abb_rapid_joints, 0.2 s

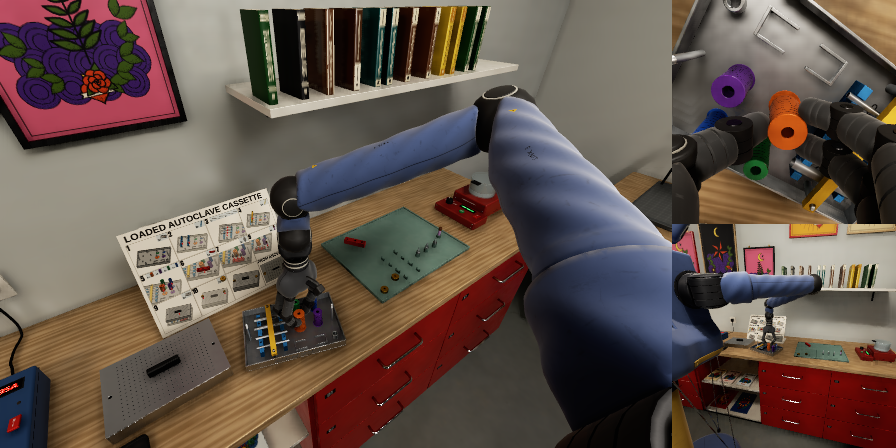R joints 98 39 -114 115 -69 -2 53, 664 -176 68, -1 3 -100, -37 93 3, 19, tips 0 -21 176, 15 20 177, -15 19 178. Torso joints 782. Base. Camera 137 -43 754, 73 -34 -59, -42 -91 0
MoveAbsJ [97.9,38.9,-114.2,115.2,-68.6,-1.9,52.9], vmax, fine, tool0;
g_MoveTo 18.7;
Set_thumb [0.0,-21.4,176.2];
Set_index [15.2,20.1,177.5];
Set_middle [-15.2,19.4,178.0];
Set_torso [782.2];
Set_base [0.0,0.0,0.0];

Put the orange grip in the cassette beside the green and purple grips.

MoveAbsJ [97.5,38.8,-114.3,115.0,-68.3,-2.3,52.8], vmax, fine, tool0;
g_MoveTo 4.2;
Set_thumb [0.0,-11.0,172.7];
Set_index [15.2,12.5,174.8];
Set_middle [-15.2,10.3,175.0];
